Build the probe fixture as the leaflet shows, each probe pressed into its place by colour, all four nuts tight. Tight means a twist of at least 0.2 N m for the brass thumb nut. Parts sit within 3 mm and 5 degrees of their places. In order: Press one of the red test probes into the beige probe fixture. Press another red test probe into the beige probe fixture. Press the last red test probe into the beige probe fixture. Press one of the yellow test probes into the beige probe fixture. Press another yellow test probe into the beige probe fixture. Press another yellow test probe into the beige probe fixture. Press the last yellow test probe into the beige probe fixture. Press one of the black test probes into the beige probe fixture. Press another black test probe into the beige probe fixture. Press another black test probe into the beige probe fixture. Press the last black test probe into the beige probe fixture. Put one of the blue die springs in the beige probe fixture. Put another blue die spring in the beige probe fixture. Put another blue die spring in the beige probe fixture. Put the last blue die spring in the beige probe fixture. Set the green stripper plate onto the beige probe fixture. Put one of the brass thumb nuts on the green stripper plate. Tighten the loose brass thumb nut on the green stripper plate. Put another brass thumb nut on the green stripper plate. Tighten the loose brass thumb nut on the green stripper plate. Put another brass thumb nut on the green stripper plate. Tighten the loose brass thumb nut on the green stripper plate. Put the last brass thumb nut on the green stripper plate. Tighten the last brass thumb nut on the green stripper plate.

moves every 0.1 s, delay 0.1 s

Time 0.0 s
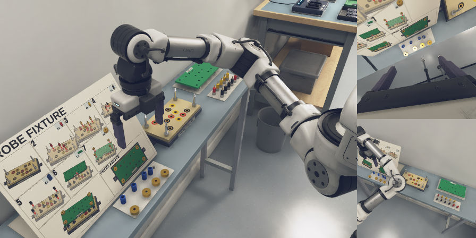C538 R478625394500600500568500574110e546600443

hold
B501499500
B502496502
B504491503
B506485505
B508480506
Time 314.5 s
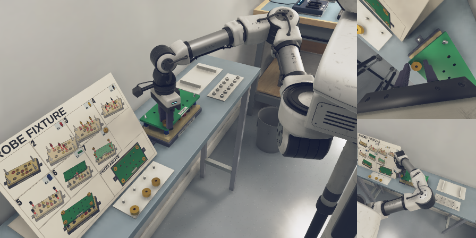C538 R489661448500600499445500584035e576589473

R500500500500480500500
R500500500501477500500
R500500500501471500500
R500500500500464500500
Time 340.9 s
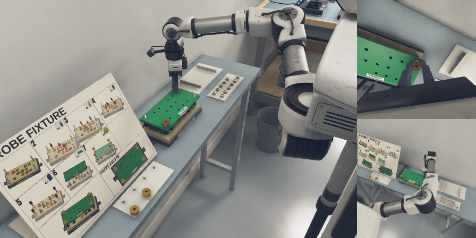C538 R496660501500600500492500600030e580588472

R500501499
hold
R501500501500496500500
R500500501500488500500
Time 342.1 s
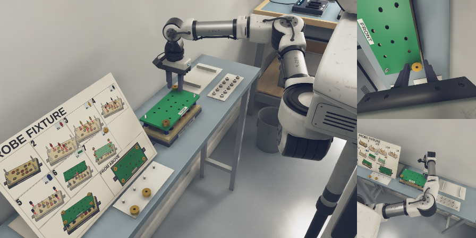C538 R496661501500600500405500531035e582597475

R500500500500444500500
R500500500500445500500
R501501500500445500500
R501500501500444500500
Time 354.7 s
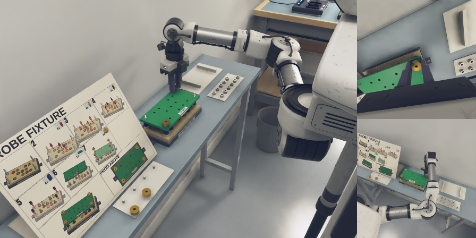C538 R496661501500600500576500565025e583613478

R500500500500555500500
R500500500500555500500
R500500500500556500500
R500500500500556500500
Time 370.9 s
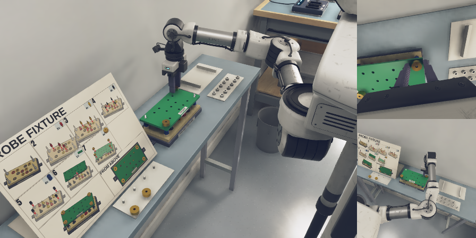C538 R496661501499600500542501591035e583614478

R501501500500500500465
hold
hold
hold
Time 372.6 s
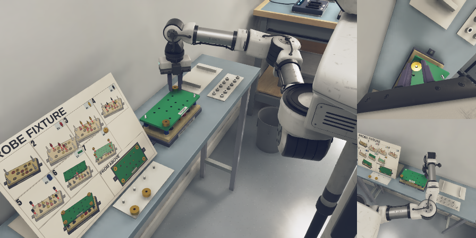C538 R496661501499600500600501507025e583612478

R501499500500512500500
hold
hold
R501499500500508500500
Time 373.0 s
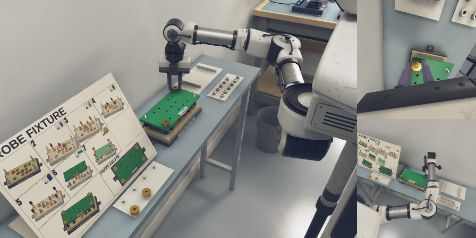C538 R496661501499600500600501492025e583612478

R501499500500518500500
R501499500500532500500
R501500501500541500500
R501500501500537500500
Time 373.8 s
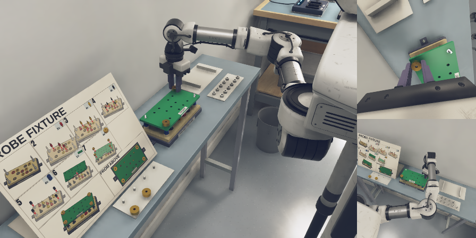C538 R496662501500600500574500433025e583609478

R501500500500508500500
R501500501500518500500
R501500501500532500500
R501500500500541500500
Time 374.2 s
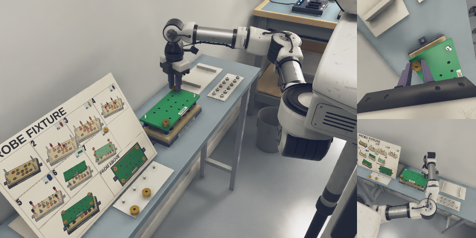C538 R496662501500600500563501422025e583609478

R501500500500538500500
R502499500500527500500
R502499500500514500500
hold
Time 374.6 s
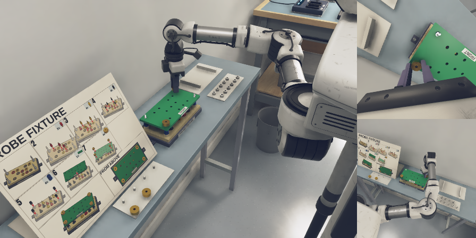C538 R496662501500600501521501402025e583607477

hold
R502499500500508499500
R501499500500518499500
R501499500500532499500e500499500
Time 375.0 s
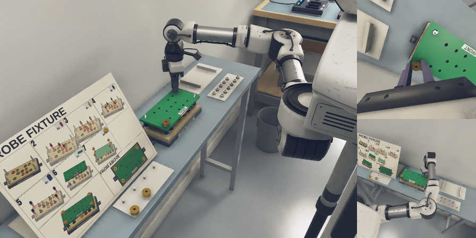C538 R496662501500600501513501401025e583607477

R501499499500542500500
R502499499500538500500
R501499499500527500500
R500499500499514500500
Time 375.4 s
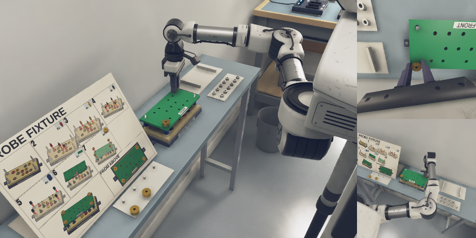C538 R496662501500600501464501407025e583606477

hold
R500500500500501500500
hold
hold
R500500500500508500500
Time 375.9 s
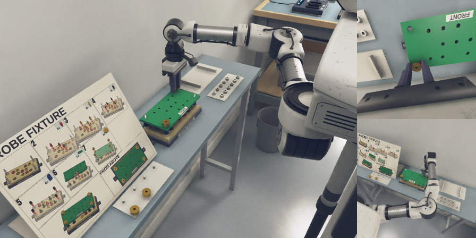C538 R496661501500600500456500410024e583606477

R500500500500519500500
R500500500500534500500
R500500501500543500500
R500500501500540500500
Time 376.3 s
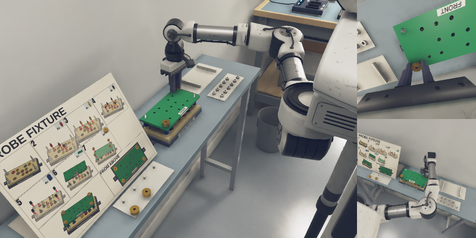C538 R496662501500600500430500429024e583604477

R500500501500529500500
R501500500500516500500
hold
hold
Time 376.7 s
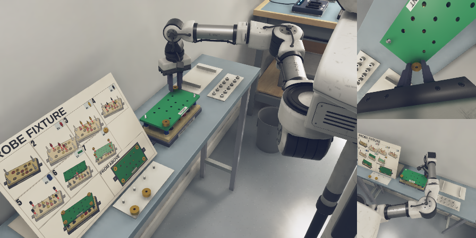C538 R496662501500600500410500456025e583603477

R501500500500501499500
hold
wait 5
R501500501500504500500
R501501501500508500500
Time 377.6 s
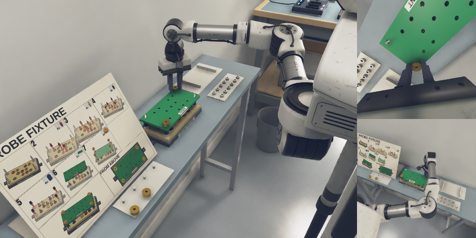C538 R496662501500600500409500458025e583603477

hold
hold
hold
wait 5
R500500501500509499500
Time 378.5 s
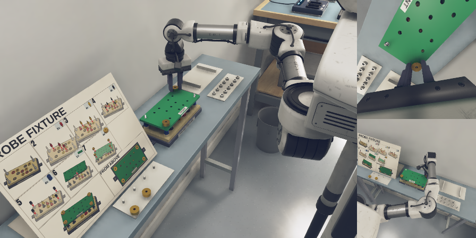C538 R496662501500600500407500463025e583603477

R500500501500520499500
R501500501500534500500
R501500500501545500500
R501500500500552500500
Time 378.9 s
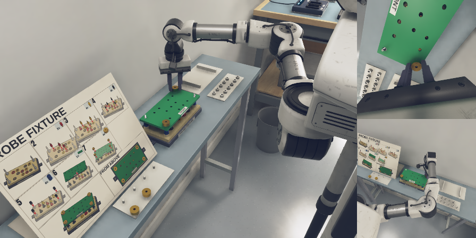C538 R496662501500600500400500496025e583600476

R501500500500551499500
R500500501500541500500
R500500500500529500500
R500499499500516500500
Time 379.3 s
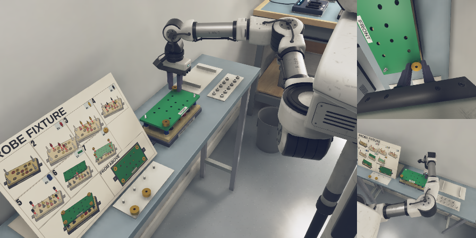C538 R496662501500600500417500555025e582597475

hold
hold
hold
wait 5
R500500500500504500500
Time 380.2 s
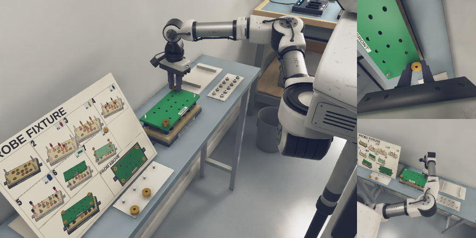C538 R496662501500600500422500563025e582596475

R500500500500508500500
R500500500500508500500
hold
hold
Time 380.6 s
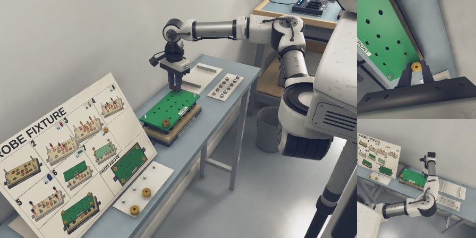C538 R496662501500600500428500570024e582596475

hold
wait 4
R500500500500506500500
R501500500500512500500
R501500500500510500500
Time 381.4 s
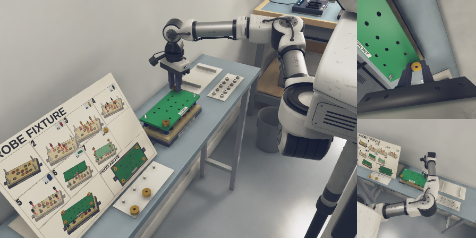C538 R496662501500600500434500575024e582595475

hold
hold
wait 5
R500500500499507500500
R501499499499513500500
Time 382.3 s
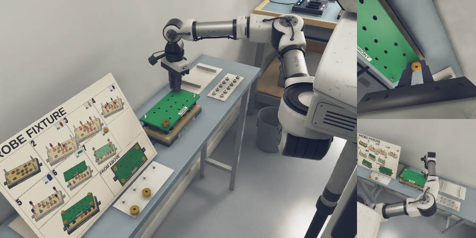C538 R496662501500600500437500578023e582595475

R501499499500511500500
hold
hold
hold
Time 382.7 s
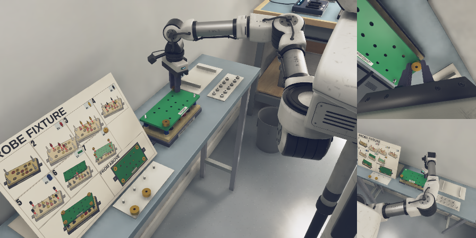C538 R496662501499600500446500584024e582594474

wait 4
R501499500500502499514
hold
hold
R501500500
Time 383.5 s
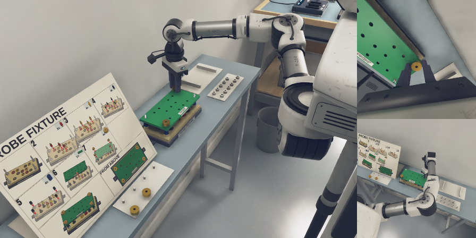C538 R496661501500600500447500585038e582594474

R500500500500500500500
hold
R500500500
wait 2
R500497500
R500493500
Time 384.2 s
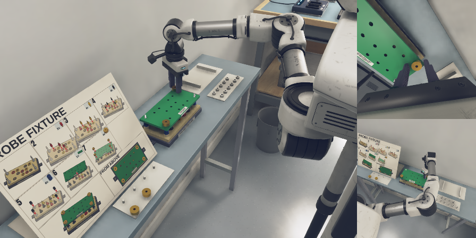C538 R496661501500600500447500585038e582594474

R499488499
R499485497500499500500e501497499
R499487493500495500500
R500492488500490500500
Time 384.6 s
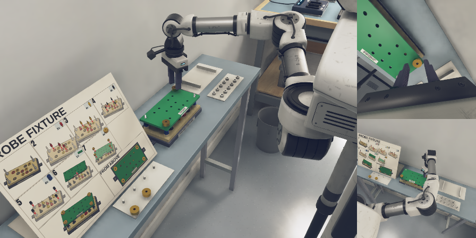C538 R496656500500600500445500583038e582593474

R499495482500486500500
R499496478500484500500
R500495475499482500500e507510502
R501494474499480500500e508514503
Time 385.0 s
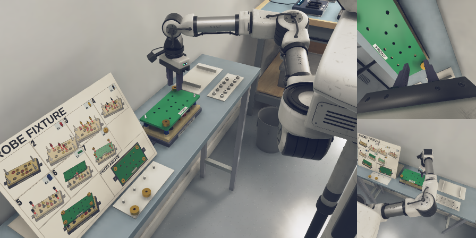C538 R496654491500600500428500569038e584593474

R501496473500480500500
R499497471500480500500
R497499469500480500500
R496501469499480500500
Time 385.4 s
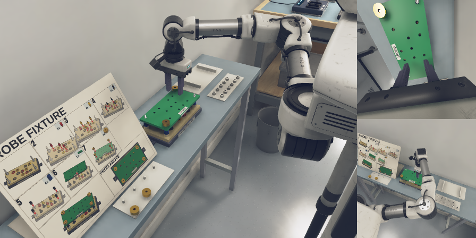C538 R496652480500600500411500546038e586595474

R495501469500480500500
R495500469500480500500
R496500469500480500500
R497500470499480499500
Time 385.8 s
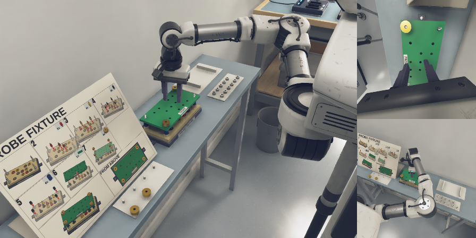C538 R494653467500600500402500519038e584595474

R497500470499480500500
R496500469500480500500
R496500469500480500500e490505503
R496499469500480500500
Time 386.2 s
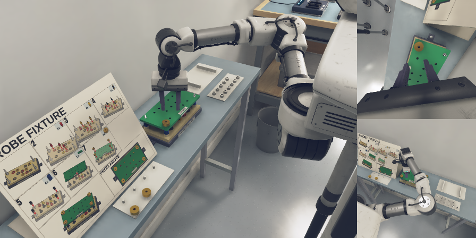C538 R492653455500600500400500490038e580596475

R496499469500480500500
R497499468500480500500
R495501468499480500500
R493503469499480500500
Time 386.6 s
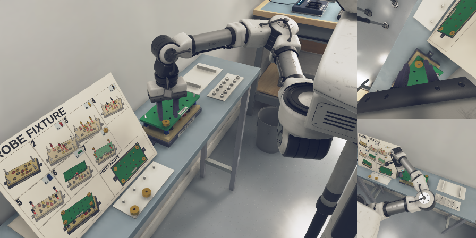C538 R491652442500600500407500463038e575597475

R492505470500480500500
R493505471500480500500
R494505470500480500500
R494505469500480500500
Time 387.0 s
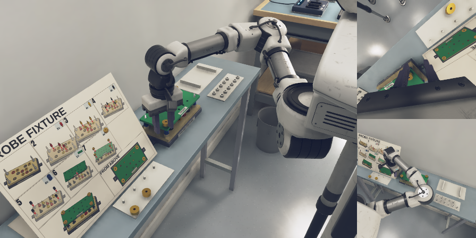C538 R488654429500600500422500438038e566598475

R493505469500480500500
R492504469500480500500
R492504468500480500500e471507496
R492504468499480500500
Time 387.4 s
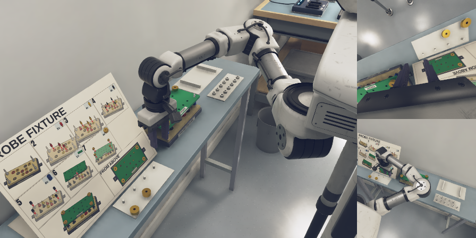C538 R485656417500600501442501418038e555599474

R493506470499480500500
R494507472500480500500
R493510474500480500500
R491512475500480500500
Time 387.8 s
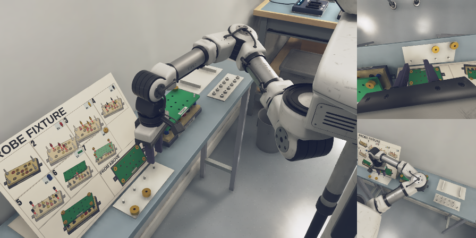C538 R482659405500600500468500405038e543602471

R491514476500481500500
R492514476500481500500
R492514477500481500500
R492514481500482500500
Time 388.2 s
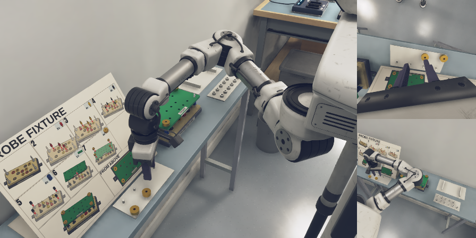C538 R479665395501600501495501400038e533605467

R494513487499484500500
R496513494499486500500
R498512498500489501500
R498510498500492501500
